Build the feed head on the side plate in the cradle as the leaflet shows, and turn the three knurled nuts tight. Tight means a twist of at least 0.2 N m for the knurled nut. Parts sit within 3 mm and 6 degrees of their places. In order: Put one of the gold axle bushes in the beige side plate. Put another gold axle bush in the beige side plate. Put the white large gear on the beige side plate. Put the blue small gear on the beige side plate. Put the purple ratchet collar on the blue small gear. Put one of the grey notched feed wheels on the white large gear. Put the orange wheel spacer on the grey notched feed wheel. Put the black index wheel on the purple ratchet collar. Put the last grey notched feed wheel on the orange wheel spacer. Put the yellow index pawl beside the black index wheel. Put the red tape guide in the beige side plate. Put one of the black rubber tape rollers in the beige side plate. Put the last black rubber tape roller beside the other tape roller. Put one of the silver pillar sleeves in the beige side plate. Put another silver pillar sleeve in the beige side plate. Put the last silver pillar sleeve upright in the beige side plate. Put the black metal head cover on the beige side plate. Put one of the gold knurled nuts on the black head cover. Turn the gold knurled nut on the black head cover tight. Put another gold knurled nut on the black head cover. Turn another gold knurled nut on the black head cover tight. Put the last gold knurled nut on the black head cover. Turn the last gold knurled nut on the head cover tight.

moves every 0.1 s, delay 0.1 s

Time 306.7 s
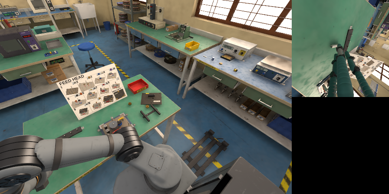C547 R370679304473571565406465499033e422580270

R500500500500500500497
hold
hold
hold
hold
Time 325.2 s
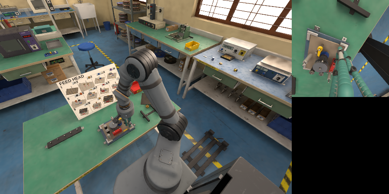C547 R466682355500600500598500519013e492558338

hold
R500500500
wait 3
R500500500500500500514
R500500500500500500507
hold
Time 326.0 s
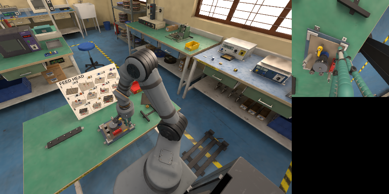C547 R466682355500600500598500519015e492558337

hold
R500497500
R500488500
R501479502500499500500
R504471508500497500500
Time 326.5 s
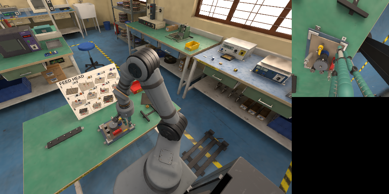C547 R467678355500600500598500519020e494556336

R508473516499493499503
R515486526499488499500
R519498534498484499506
R521504537498482499500
R520504537499481499500
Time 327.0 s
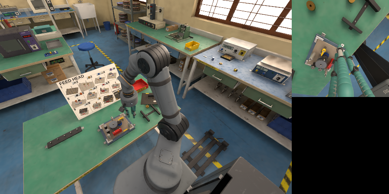C547 R473670367500600498592500539026e502554338

R520503537500481499500
R520503536500482499505
R520504536500482499500
R520504537500482499504
R520503536500482498500
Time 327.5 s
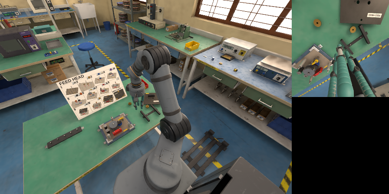C547 R484672387503600496574501568033e505559350

R519503536500482498503
R518503536500482499500
R519504536500482499503
R520504536500482498500
R520504536500482498500
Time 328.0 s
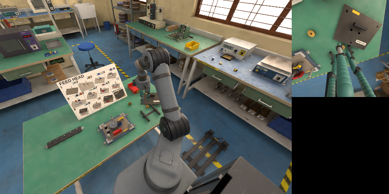C547 R495674407506600496547501588040e508567362

R519504536500482498500
R520505536501482499505
R519505535501482499500
R518506532501484498503
R513508525501489498500
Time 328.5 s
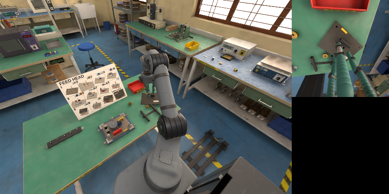C547 R505676426509600498515501599046e510578374

R507507516501494499500
R503504508
hold
hold
R499506500501500501500
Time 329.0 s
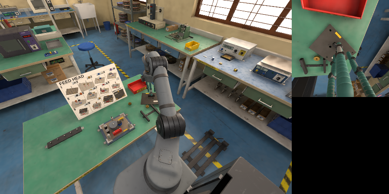C547 R508678432511599499507500600046e511584378

R499512501
R500516501500500501500
R500517500500499501500
R500514500
R500510499500500501500
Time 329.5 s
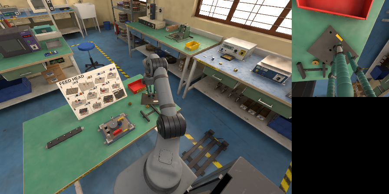C547 R508686432509600500506500600047e511586379

hold
hold
R500500500
R500500500500500500464
hold
hold
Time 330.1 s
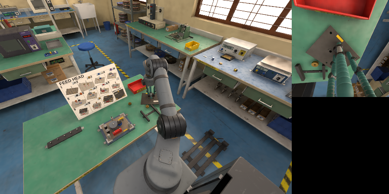C547 R508687432509600500507500600046e511588380

hold
hold
hold
hold
hold
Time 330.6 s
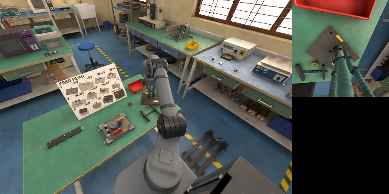C547 R508687432509600500506500600024e511588380

hold
hold
R500490500
R499478499
R496465495500504500500
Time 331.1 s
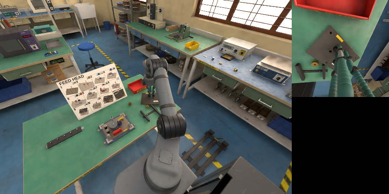C547 R508686431509600499507500600023e511587379

R491460487500510500500
R481470474500521501500e497476480
R472486462499532501500e493478478
R470495456499537501500
R468496456499537501500
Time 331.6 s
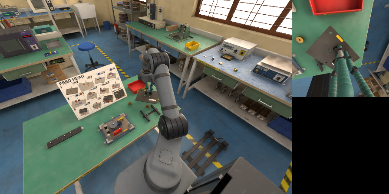C547 R500672421507600499536499593023e510574370

R469495456500537501500
R469494455500538502500
R468495455500538502500
R467496456499538501500
R466496456499538501500
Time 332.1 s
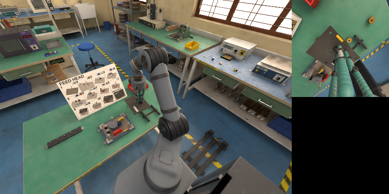C547 R483670398503600497588499547023e504563356

R468496456500538501500
R469495455501538501500
R470495455500538500500
R469495456500538500500
R469496457500538500500
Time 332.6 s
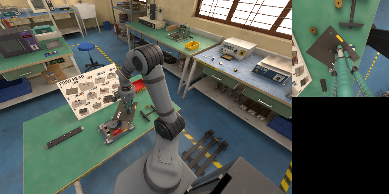C547 R466668374500600498597500478023e496555342

R470497457500537500500e487496479
R472498459500534500500
R478500468500526500500
R484501478500518500500
R491503488500509500500
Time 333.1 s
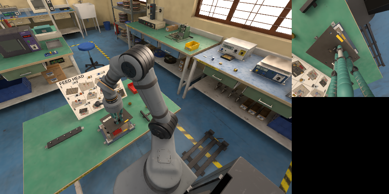C547 R451667352500600500565500424023e488552332

R496504494500503501500
hold
R500500500
hold
hold
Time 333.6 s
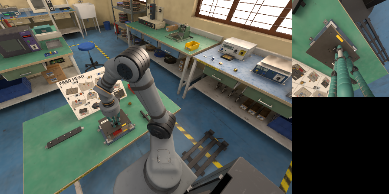C547 R448669348500600500559500419023e486553330

hold
R500500500501500500500
R500502500
R500503500
R500504500501500501500
R500505500
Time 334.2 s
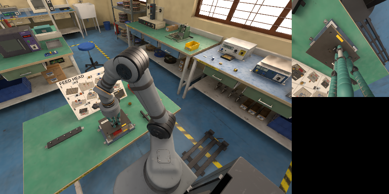C547 R448670349500600500559500419023e485553331

R500504500
R500504500
R500504500
R500504500
R500504500
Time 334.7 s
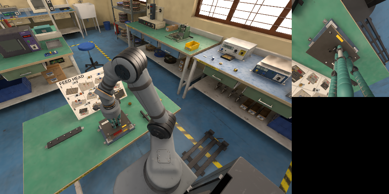C547 R448673349499600501558501419023e483554331

R500502500
hold
hold
R500499500
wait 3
R500500500500500500514
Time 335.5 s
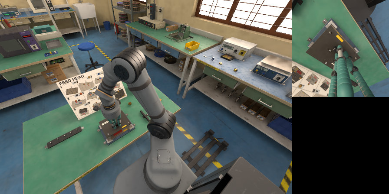C547 R448674349500600501558501419023e483555332

R500500500500500500511
hold
hold
R501497501
R503489503500499500500
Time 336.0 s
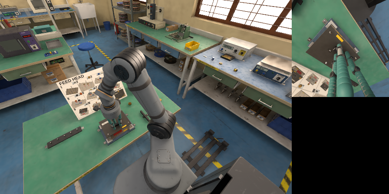C547 R448674349500600501558501419034e483555332

R509483509500494500500
R521483521500484500500
R531488532500475499504
R536496538500471499500
R538502540500469500505
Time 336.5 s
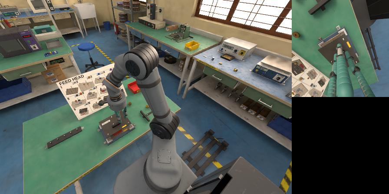C547 R458666359500600501578501438036e492552333

R538505540500469500500
R539505540500469499500
R539506540500470499500
R538507540500470500503
R537507540501469500500
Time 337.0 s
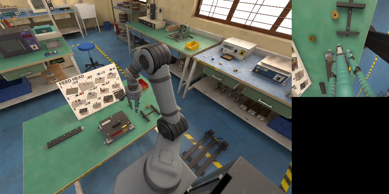C547 R479669381499600499599501490040e504555344

R536507539501470499500
R534509538501471499500
R530512532501475500500
R521514522501484500500
R511512511501492500505
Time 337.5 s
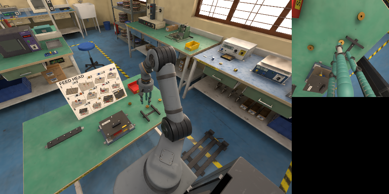C547 R497675400499600499592501540042e512563357

R503506504
hold
R500499500501500499496
hold
hold
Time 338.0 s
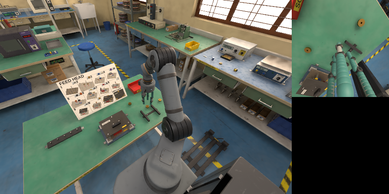C547 R499677402500600500590500544045e513565360

hold
hold
R500509499
R500519498
R500525498
R500526498
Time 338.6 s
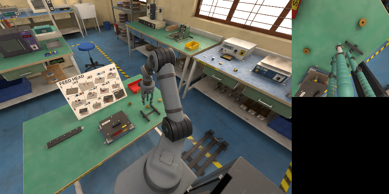C547 R499681402500600500590500544043e513566361

R500521499
R500515500
R501507501
hold
hold
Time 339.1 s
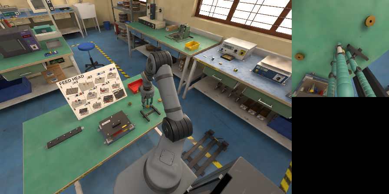C547 R499691401500600500590500544043e511571365

R500500500500500500474
hold
hold
hold
hold
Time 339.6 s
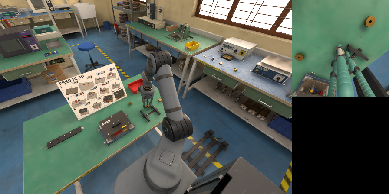C547 R499691401500600500590500544029e511571366

hold
hold
hold
hold
hold
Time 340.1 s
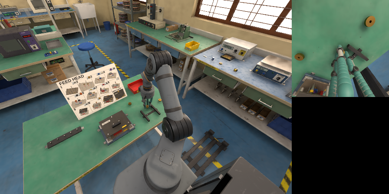C547 R499691401500600500590500544025e511571366

R498491498500498500500
R496482495500493500500
R492480489500480500500e502488483
R489483484500466500500
R488486481499460500500
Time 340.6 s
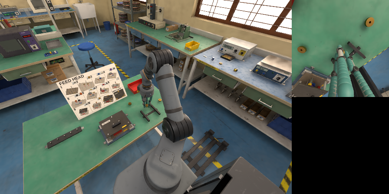C547 R497685399500600501583499556025e512568361

R486488481499459500500
R485490480499459500500
R485490479499459500500
R484491479499458500500
R485492479499459500500
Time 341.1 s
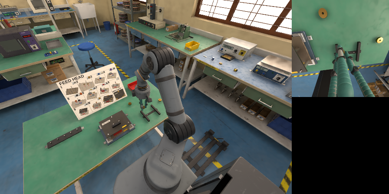C547 R490678389500600501520499598025e509562352

R485493479499459500500
R485493479500459500500
R485493479500459500500
R485493478499459500500
R485494479499459500500
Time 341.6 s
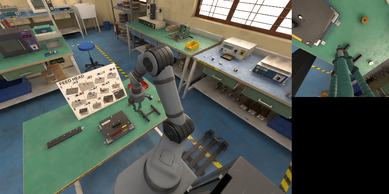C547 R482674377500600501445499584025e506558344

R485494479500459500500
R485494478500459500500
R485494478499459500500
R485495478499459500500
R485495479500460500500
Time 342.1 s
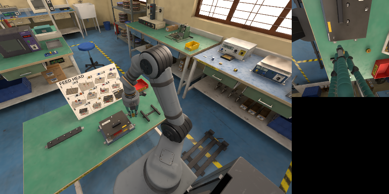C547 R473671365500600500402500521025e504554337

R487497480500465500500
R488498482499472500500
R492501489499484500500
R496504494
hold
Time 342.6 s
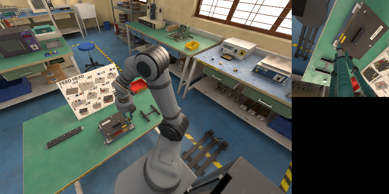C547 R467669356500600500406500465025e501553333

R500501499500500500500
hold
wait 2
R499501500
R499502500
R499504500
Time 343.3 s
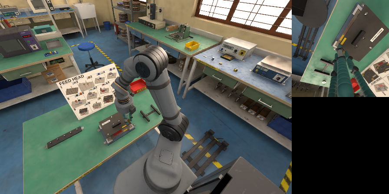C547 R466671355500600500407500464025e500553333

R500505500
R501506500
R500505501
R500503501
hold
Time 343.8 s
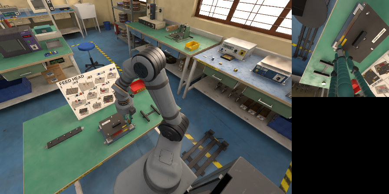C547 R466673355500600500407500464025e498554334

hold
R500502501500525500500e502503500
R500502501500550500500
R500502500500559500500
R500502500500559500500
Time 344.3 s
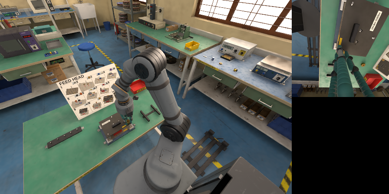C547 R466673355500600500400500500025e499555334

R500502500500560500500
R500502500500561500500
R500502500500560500500
R500502500500560500500
R500502500500560500500e501503500
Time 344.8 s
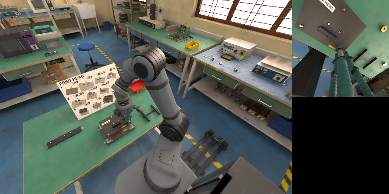C547 R466673355500600500465500594025e498555334

R500502500500561500500
R500502500500561500500
R500502500500560500500
R500502500500560500500
R500502500500560500500
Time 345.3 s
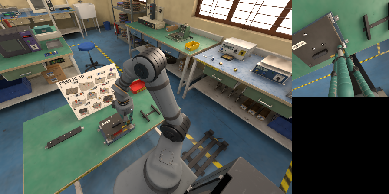C547 R466673355500600500569500573025e499555333

R500502500500561500500
R500502500500561500500
R500502500500561500500e501502500
R500502500500561500500
R500502500500560500500
